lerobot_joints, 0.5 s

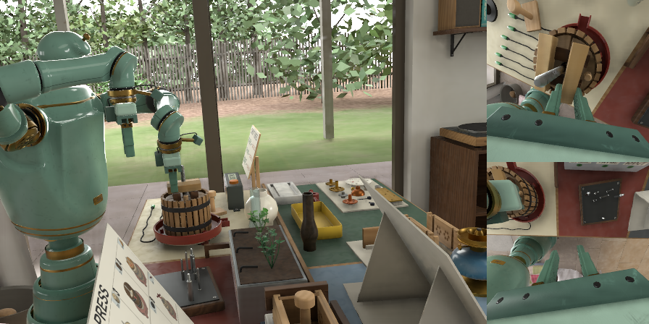R joints 137 58 -112 112 152 -116 60, 420 -286 1133, -1 0 -100, 49 -87 0, 36. L joints 104 -17 -103 56 144 -119 135, 454 -89 983, -10 24 -97, 37 -89 -26, 23. Torso joints 319. Base. Camera 902 -1310 1332, -18 96 -22, 98 17 -7
{"right_j1.pos": 137.5, "right_j2.pos": 57.9, "right_j3.pos": -111.8, "right_j4.pos": 112.4, "right_j5.pos": 152.3, "right_j6.pos": -116.1, "right_j7.pos": 60.4, "right_grip.pos": 33, "left_j1.pos": 103.8, "left_j2.pos": -17.0, "left_j3.pos": -102.6, "left_j4.pos": 56.5, "left_j5.pos": 144.0, "left_j6.pos": -118.7, "left_j7.pos": 134.6, "left_grip.pos": 21, "t1.pos": 318.5, "forward.pos": 0.0, "left.pos": 0.0, "turn_left.pos": 0.0}

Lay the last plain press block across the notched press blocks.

{"right_j1.pos": 137.5, "right_j2.pos": 57.9, "right_j3.pos": -111.8, "right_j4.pos": 112.4, "right_j5.pos": 152.3, "right_j6.pos": -116.1, "right_j7.pos": 60.4, "right_grip.pos": 33, "left_j1.pos": 102.6, "left_j2.pos": -10.0, "left_j3.pos": -99.3, "left_j4.pos": 68.0, "left_j5.pos": 133.8, "left_j6.pos": -108.2, "left_j7.pos": 134.2, "left_grip.pos": 12, "t1.pos": 318.6, "forward.pos": 0.0, "left.pos": -0.1, "turn_left.pos": 0.0}
